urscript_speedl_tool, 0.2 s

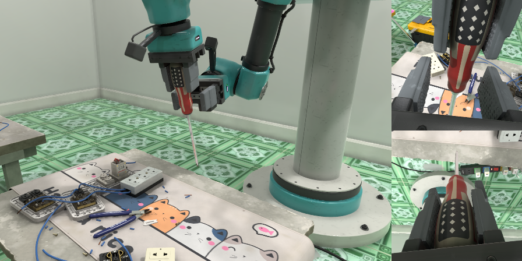R -26 109 618, 17 97 17, -89 7 45, 34. L -9 148 638, -44 13 -89, -89 10 46, 56. Camera 660, 0 32 95, 100 -1 0

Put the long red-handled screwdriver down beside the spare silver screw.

speedl(in_tool([0.000, 0.000, 0.000, 0.00, 0.00, 0.00]), a=5) # right
rq_move(255) # right
speedl(in_tool([-0.002, 0.000, 0.026, 0.00, 0.00, 0.00]), a=5) # left
rq_move(103) # left
